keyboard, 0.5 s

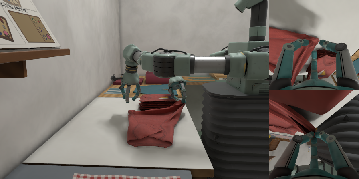R 236 293 1138, 13 75 -65, 97 -24 -10, 0, tips 0 -6 148, 7 5 148, -8 4 148. L -35 278 1159, -11 97 20, -76 -22 61, 35, tips 0 25 146, 22 -13 147, -22 -13 146. Base. Camera 368, 0 20 98, 100 2 0

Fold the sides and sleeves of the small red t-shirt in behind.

R> z31 L> d3 r1 w3 k3 e6 j3 x1
